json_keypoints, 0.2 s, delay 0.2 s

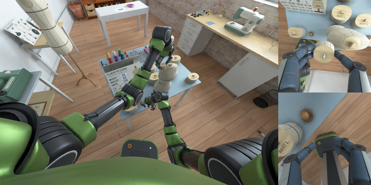R 446 -47 133, 0 0 -100, -18 -98 0, 45, tips 0 -32 146, 12 31 147, -12 30 147. L 651 -116 446, -1 3 -100, 54 -84 -3, 46, tips 0 31 144, 12 -32 146, -12 -32 146. Base. Camera 103 5 926, 52 5 -85, 9 -100 0
{"right": {"points": [445.9, -47.1, 252.9, 451.3, -15.3, 132.8, 439.8, -79.5, 133.0], "thumb": [0.0, -31.8, 145.7], "index": [11.5, 30.6, 146.8], "middle": [-11.5, 30.4, 146.6]}, "left": {"points": [651.5, -119.4, 566.4, 668.3, -143.3, 445.4, 632.7, -88.3, 447.4], "thumb": [0.0, 30.6, 144.3], "index": [11.5, -31.8, 146.4], "middle": [-11.5, -32.3, 146.3]}, "base": [0.0, 0.0, 0.000]}

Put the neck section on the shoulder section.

{"right": {"points": [445.9, -47.6, 252.9, 451.3, -15.5, 132.8, 439.7, -80.1, 133.0], "thumb": [0.0, -32.0, 145.7], "index": [11.5, 30.7, 146.7], "middle": [-11.5, 30.8, 146.6]}, "left": {"points": [664.2, -174.6, 582.8, 677.7, -192.8, 462.2, 650.0, -150.1, 463.5], "thumb": [0.0, 2.5, 134.3], "index": [11.5, -6.9, 138.5], "middle": [-11.5, -7.5, 139.3]}, "base": [0.1, -0.2, 0.000]}
